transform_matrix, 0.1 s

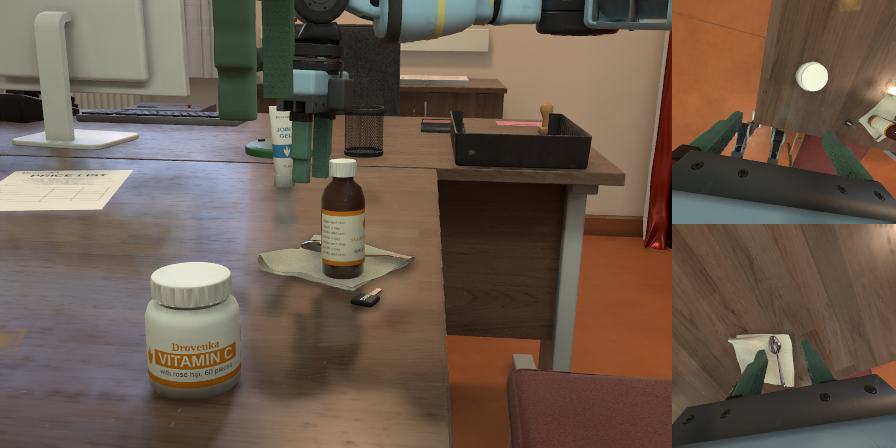R 514 -513 96, 3 7 -100, -27 -96 -8, 47. L 482 -73 236, 0 0 -100, 0 -100 0, 110. Camera 378 409 283, 11 -96 -26, -99 -11 1
right matrix: 0.963 -0.269 0.027 0.514 -0.270 -0.960 0.073 -0.513 0.006 -0.077 -0.997 0.096; gripper: 0.047
left matrix: 1.000 0.001 0.000 0.482 0.001 -1.000 0.000 -0.073 0.000 0.000 -1.000 0.236; gripper: 0.110

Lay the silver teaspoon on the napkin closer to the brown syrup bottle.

right matrix: 0.963 -0.270 0.013 0.523 -0.270 -0.962 0.032 -0.539 0.004 -0.034 -0.999 0.134; gripper: 0.050
left matrix: 1.000 0.000 0.000 0.482 0.000 -1.000 0.000 -0.073 0.000 0.000 -1.000 0.236
